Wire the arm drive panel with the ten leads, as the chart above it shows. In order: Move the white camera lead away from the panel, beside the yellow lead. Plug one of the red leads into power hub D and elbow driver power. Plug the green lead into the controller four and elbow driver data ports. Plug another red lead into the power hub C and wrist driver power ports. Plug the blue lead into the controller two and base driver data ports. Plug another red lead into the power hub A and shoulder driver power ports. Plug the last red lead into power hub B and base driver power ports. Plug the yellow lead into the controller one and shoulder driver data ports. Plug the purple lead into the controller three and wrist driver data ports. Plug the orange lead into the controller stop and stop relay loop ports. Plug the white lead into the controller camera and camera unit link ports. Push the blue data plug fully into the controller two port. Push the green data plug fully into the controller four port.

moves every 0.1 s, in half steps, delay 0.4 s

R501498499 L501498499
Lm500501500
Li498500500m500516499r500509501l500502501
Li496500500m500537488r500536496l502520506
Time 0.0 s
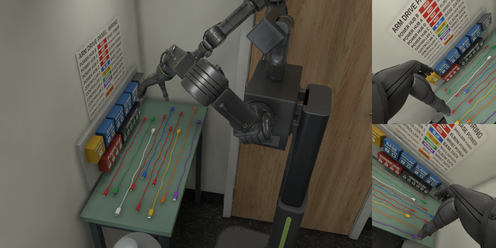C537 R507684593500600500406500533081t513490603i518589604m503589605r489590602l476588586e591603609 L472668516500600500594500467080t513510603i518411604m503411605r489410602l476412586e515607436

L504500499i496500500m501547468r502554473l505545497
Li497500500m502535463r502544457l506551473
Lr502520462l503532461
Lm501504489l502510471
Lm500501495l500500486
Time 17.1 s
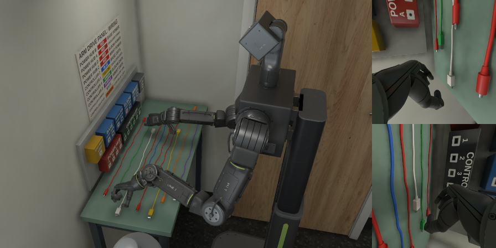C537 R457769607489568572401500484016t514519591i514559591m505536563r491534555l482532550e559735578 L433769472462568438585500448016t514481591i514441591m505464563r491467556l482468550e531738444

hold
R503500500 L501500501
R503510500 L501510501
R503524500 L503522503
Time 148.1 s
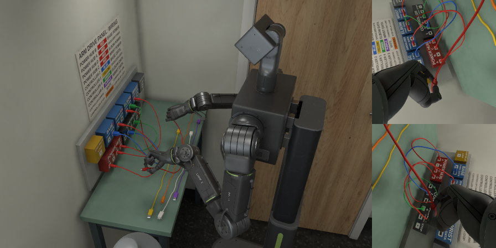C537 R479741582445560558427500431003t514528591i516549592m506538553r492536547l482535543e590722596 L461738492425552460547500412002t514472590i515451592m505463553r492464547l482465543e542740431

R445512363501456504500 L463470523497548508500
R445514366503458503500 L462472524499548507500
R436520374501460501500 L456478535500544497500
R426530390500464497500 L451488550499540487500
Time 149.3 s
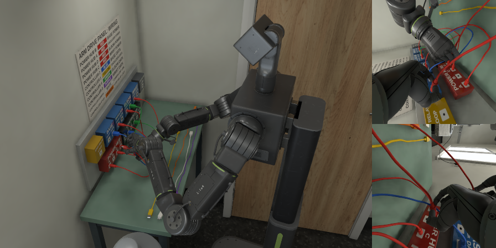C537 R444755530426564518477501403003t514528590i517549592m506538553r491536547l482535543e548723582 L439730514421560514482499402002t514471590i515451592m505463553r492464547l482465543e501722420

R451508504 L473500527496504479500
R466504503 L483500517497502486500
R483502503
Rt501508496i502492496 L497498506t502493497i501505499r499499499
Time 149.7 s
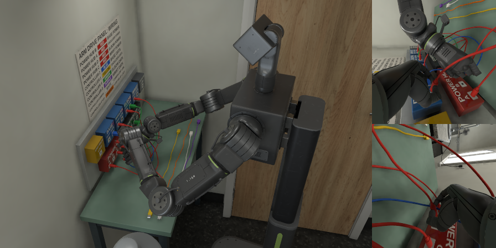C537 R433761529438578509486500401003t514528591i515548592m506538553r491536547l482535543e531713577 L430732525436574518473501404002t514471590i515451592m505463553r492464547l482465543e488716432

Rt501505498i501495498 Lt502496498i501503500
Rm500500501 Lm500500501r500500501
Rr500500501l501500501 Li500504498l500500501
Rm500499501
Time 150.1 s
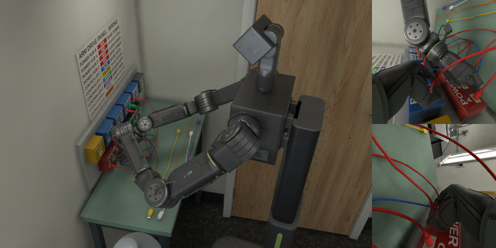C537 R427763530440580507487499401003t514528591i515548592m506538553r491536547l482535543e524710569 L427732528442580518472501404002t514471590i515451592m505463553r492464547l482465543e484712438

Rm500499501
hold
hold
hold
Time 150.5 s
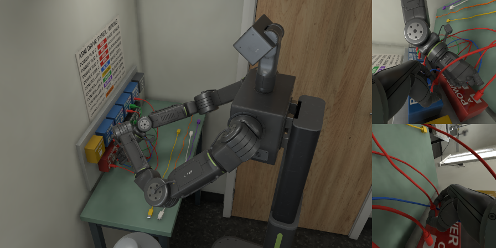C537 R427763530440580507487499401003t515527591i515548592m506538554r491536547l482535543e524710569 L427732528442580518472501404002t516472590i515450593m505463554r492464548l481465543e484712439

hold
R501498501 L501498501497498494500
R500496503501502501500 L499496501496496490500
L499496501494496486500
R500496503501504501500 L497496503496496487500
R497498503 L497496503
R496498501 L494498503
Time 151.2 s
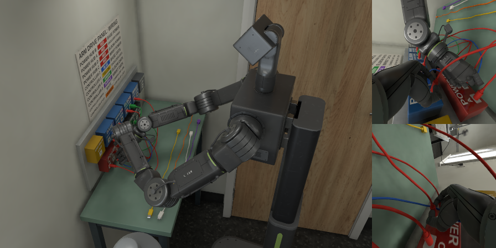C537 R427763530440580507487499401003t515527591i515548592m506537554r492536548l482535543e524710569 L427732528443580517473501404002t516472590i515451592m505463554r492464548l481465544e484712439

R493498501 L492496503499500499500
R493498501 L490498501
R493496501 L490498501
R496498501501500501500 L492498503
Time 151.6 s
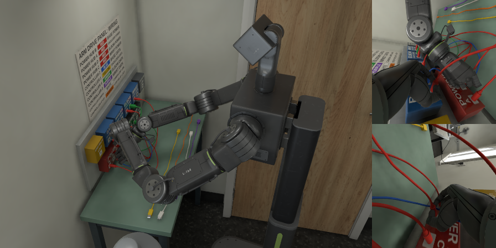C537 R426762530440579509485500401003t515527591i515548592m506537554r492536548l482535543e524709569 L426732528448584514475500403002t516472590i515451592m505463554r492464548l481465544e482711441

R497498500
Lt499495498m500500501
Li501504498
L500500500t499494497i501505497
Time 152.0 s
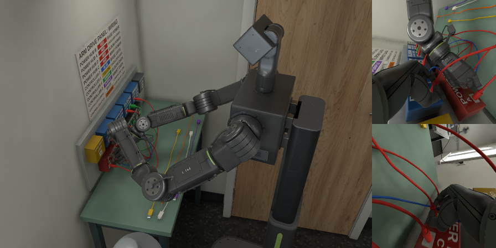C537 R425763530440579509485500401003t515527591i515548592m506537554r492536548l482535543e523709567 L425732529449585514475500403003t516472590i515451592m505463554r492464548l481465544e482710442

Rt500507497i501494497m500501499 Lt499493497i501506497m500500499r500500499
Ri501493497r500500499 Lt499492496l501500499
Rt500508496i501492496 Li501507497
Rt501509496l500500499 Lt500491495i502508496m500500499
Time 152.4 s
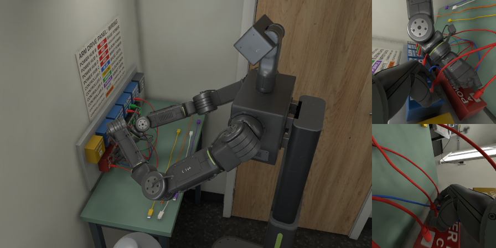C537 R424762531439579510485501401003t515527591i515548592m506537554r492536548l482535543e522708567 L424732529448585514475500403003t516472590i515451592m505463555r492464548l481465544e481709443

Ri502491495m500500499
R501498501500500506500 L500498500503500508500
R501496501501498510500 L501498501503502517500
R501496501503498514500 L501500501504502524500
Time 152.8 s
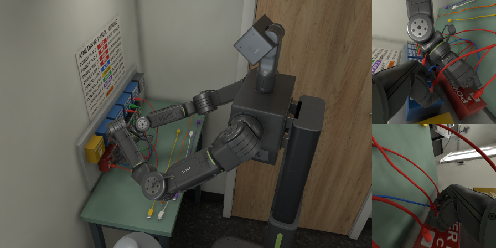C537 R424762531439579510485501401003t515527591i515548592m506538553r492536548l482535543e522708566 L424732529448585514475500403002t516472590i515451592m505463554r492464547l482465543e481709443

R501498501501498516500 L501500501504502527500
R500498503501498516500 L500500500506502528500t499493497i500507497
R500498503503498514500 L499500501504502527500t499492496i500508496
R500498503503498511500 L499500501503502520500t499491496
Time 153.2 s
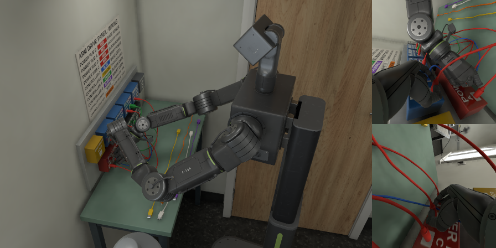C537 R424762531438578510485500401003t516527591i516548592m506538553r492536547l482535543e523709567 L424732529446583514475500403002t516472590i516451592m505463553r492464547l482465543e482710442

hold
hold
hold
hold
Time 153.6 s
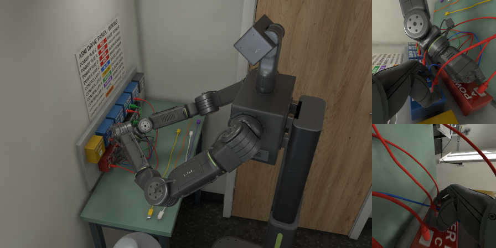C537 R424762531431572510486501401003t516527591i516548592m506538553r492536547l482535543e525711568 L423732529435574517474499404002t516472590i515451592m505463553r492464547l482465543e484713439

R497498503 L496498501
R493498501t501515492i502486492m500500501l500500501 L490498501500502500500t500485492i503513492
R489498503500498500500t502522486i504481486 L487498501t501479487i505519487
R489498503t502523485i504480485 L486500503t501478486i505520486
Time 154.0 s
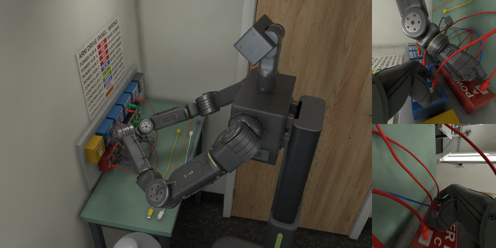C537 R424762531429570510487501401003t516527591i516548592m506538553r492536547l482535543e525712568 L423732529431570518473498404002t516472590i515451592m505463553r492464547l482465543e485713439

R487498504 L486502503500502500500
R486500506m500500499 L486502503
R484500507 L483502503t501478485
R486500506 L484502504
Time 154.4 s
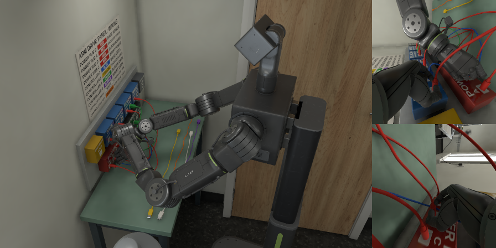C537 R423762531429570510488501401003t516527591i516548592m506538553r492536547l482535543e525711567 L423731529431570518473498404002t516472590i515451592m505463553r492464547l482465543e484713439

R489500506500500500500
hold
hold
hold
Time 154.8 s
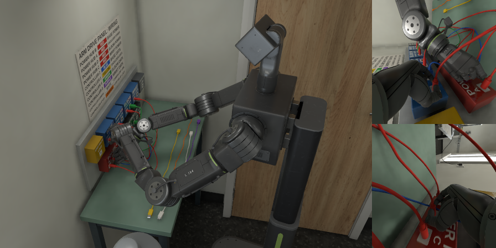C537 R422762531429570509488501401003t517528591i516548591m506538553r492536547l482535543e523710565 L421732529431570519472498404002t517471590i515451592m505463553r492464547l482465543e484712440

hold
R497500506 L494502500
R503500503l500500499 L500502500t499483490i503516490
R504500504t500518490i503485490m500499502r500500501l500499501 L501502499t499494497i501506497
R506500503t498507496i501495497m500498506r500499503l501498504 L503502500t500501500i499500500
R506498503t497499499i499504500m499500507r500499505l500499504 L503500500t500502500i499499500
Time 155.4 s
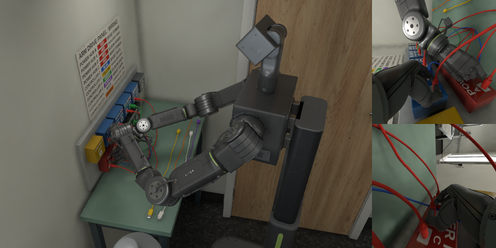C537 R422762531429570509489501401003t517528591i516548591m506538552r492536547l482535543e523710565 L421732529431570519472498404002t517471590i515451592m505463553r492464547l482465543e484712440

R504496501t497498500i499504500m499501506r500499504l500499503 L503498500t501503500i500498500
R504492501t498497500i499504500m500500505 L503492500t500503500i500498500
R507486499i500503500m500500502r500500503l500500501 L504488499i500498500
R514480497t500499500i500501500m500500501r500500503l501500501 L511482497t500501500
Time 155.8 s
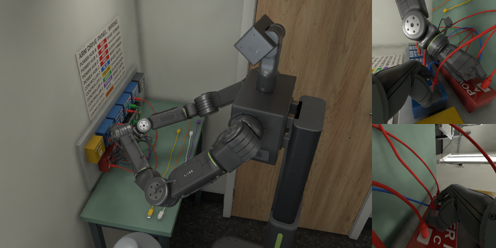C537 R422762531429570509488501401002t517528591i515549591m506536556r492535549l482533545e524711566 L421732529431570519472498404003t517472590i515450592m505463553r492464547l482465543e484712439

R523474497m500500501r500500504l501500501 L520478494501500499500t499500501m500501504r500500501l500500502
R538464493499502501500i500499500r500500504l500500501 L533470490503498500500m500500505r500502505l500501503
R555456490499506501500r500499502l500500501 L544466482503496500500t498499500m500500505r500501504l500500504
R581448484499514501500r500500499l500500501 L557468460503490500500m500500505l500501503
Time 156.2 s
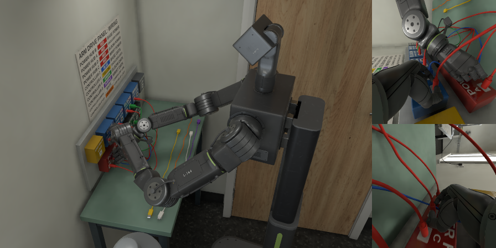C537 R422761531429570509488501401007t514526590i515553591m505537562r492534552l481533547e524711567 L421731529431570519472498404007t517475590i515448592m505463553r492464547l482465543e484712439

R602444483499524501500t500497500i499503500l500500501 L566476436501482501500t499502500i500497500m500500504r500500502l500500502
R617438493499530504500t500496500i499504500r500500499 L573484418501476501500t499504500i499496499m500500503
R623436510499532504500 L576490407500472503500m500500502r500500502l500500501
R620440541500534506500 L578492402500470503500r500500502l500500501e561522419
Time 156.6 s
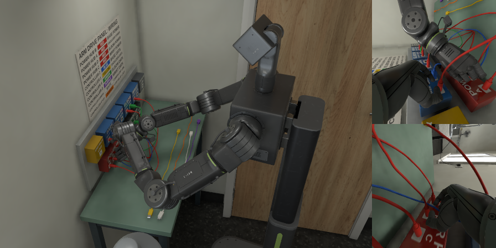C537 R426757531429570510487501401007t514525590i515553591m505537562r492534557l482533549e528711574 L425727528431570519473499404007t516475591i515447592m505463558r492466551l482466546e484712436

R612452566500536503500 L578496405500468503500i500499500l500500501e564522425
R595470592501540501500 L571508415500464503500e566526439
R577488607500544500500 L564524425499460501500r500500501l501501502e566530456
R565500616500550500500 L552536436500456500500e568536474
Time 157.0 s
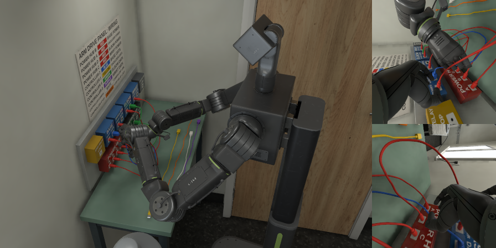C537 R443748529430569519474501403012t514522590i514557591m505537563r492534556l482533550e541717583 L435724516429570512483500401011t514477590i514444591m505463562r492466553l482466548e490715425

R560508619500552500500 L547544442499456499500l500501501
R560508619503552500500 L544546448499454499500
R558510620503552500500 L544548450497454500500
R560510622501552499500 L544548450499454501500
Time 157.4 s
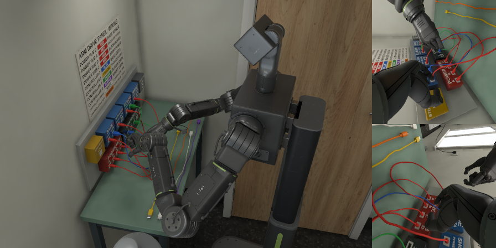C537 R459742541435568533455500411013t514522590i514557592m505537563r492534556l482533550e557722591 L446725502427568499501500400012t514478590i514443591m505463562r492466555l482466549e501719414

R560510622501554499500 L542548452499454501500
R560512622501554499500 L542550452500454500500
R558512620503554500500 L542550452500454500500e585538520
R558512620503554500500 L542552452500454500500e606544532
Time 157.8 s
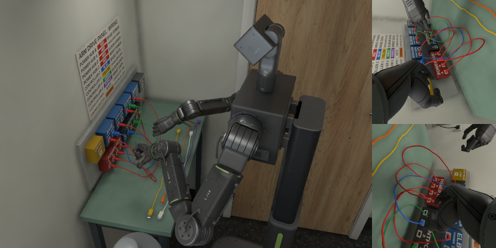C537 R468743560446568549433500426013t514522590i514557592m505537563r492534556l482533550e570723594 L453732493430569482525500403012t514478590i514443591m505463562r492466555l482467550e511725412

R558516620503552500500 L541556453497454500500e623546546
R554532613501550499500 L534572455497456500500e633542559
R547554600501546499500 L524588459497456500500e632534569
R534580576501536499500 L514600463497460500500e615526569
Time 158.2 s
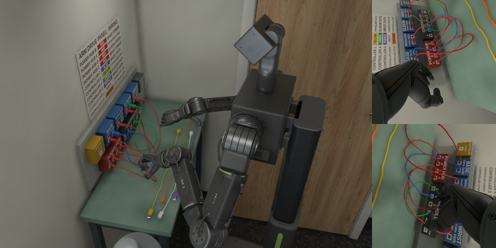C537 R478745580462569562415500447013t514522590i514557592m505537563r492534556l482533550e581722596 L459740485436569466547501412012t514478590i514443591m505463562r492466555l482467550e523730412

R523598554501528499500 L507602467497464500500e585516559
R513600535501520499500 L504592473497472500500
R509588523501514499500 L503578480499478499500
R507564513 L503558486500484500500e513502516
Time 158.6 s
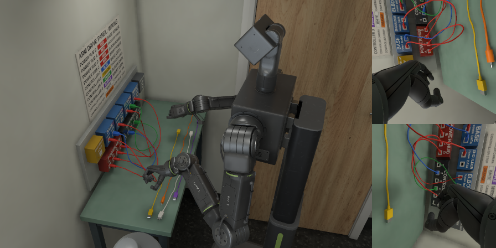C537 R487750599481569570403500474013t514522590i514557592m505537563r492534556l482533550e589722596 L465751477447569450569501428012t514478590i514443591m505463562r492466555l482467550e546738423

R504542507500506500500 L503538489500488500500e499502504
R503522503 Le494500497
L501510496
hold
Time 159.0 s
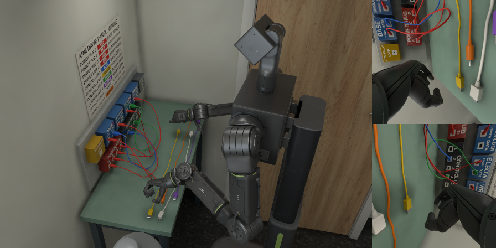C537 R490765606489568572401500485013t514522590i514557592m505537563r492534556l482533550e590726591 L466765473456568442579500439012t514478590i514443591m505463562r492466555l482467550e553739428

hold
hold
hold
L501498499
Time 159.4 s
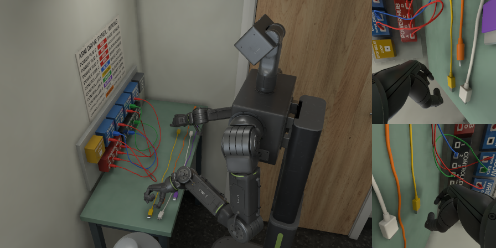C537 R490769606491568572401500487013t514522590i514557592m505537563r492534556l482533550e590727590 L466769472458568440582500442012t514478590i514443591m505463562r492466555l482467550e553739428

hold
R500500497
L500498497
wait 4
R500498497e507520467
Re510540434
Re508554404
